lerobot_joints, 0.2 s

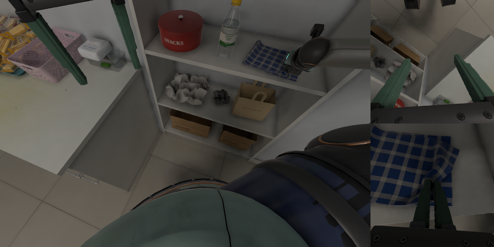R joints 29 105 -53 116 41 -58 -84, 375 -607 882, 41 -58 -70, -81 -58 1, 6. L joints 128 12 -90 89 -53 98 -100, 348 0 1110, 0 0 -100, 0 100 0, 80. Torso joints 282. Head -25 59. Camera 101 -28 1286, 46 -21 -86, -42 -91 0
{"right_j1.pos": 29.0, "right_j2.pos": 105.3, "right_j3.pos": -53.1, "right_j4.pos": 115.8, "right_j5.pos": 40.6, "right_j6.pos": -57.8, "right_j7.pos": -84.1, "right_grip.pos": 8, "left_j1.pos": 127.6, "left_j2.pos": 11.9, "left_j3.pos": -89.8, "left_j4.pos": 88.8, "left_j5.pos": -53.1, "left_j6.pos": 98.0, "left_j7.pos": -100.3, "left_grip.pos": 100, "t1.pos": 281.7, "pan.pos": -24.9, "tilt.pos": 59.4}

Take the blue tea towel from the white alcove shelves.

{"right_j1.pos": 28.2, "right_j2.pos": 104.1, "right_j3.pos": -54.1, "right_j4.pos": 115.2, "right_j5.pos": 38.4, "right_j6.pos": -57.2, "right_j7.pos": -82.5, "right_grip.pos": 7, "left_j1.pos": 127.6, "left_j2.pos": 11.9, "left_j3.pos": -89.8, "left_j4.pos": 88.8, "left_j5.pos": -53.1, "left_j6.pos": 98.0, "left_j7.pos": -100.3, "left_grip.pos": 100, "t1.pos": 281.7, "pan.pos": -24.9, "tilt.pos": 59.4}
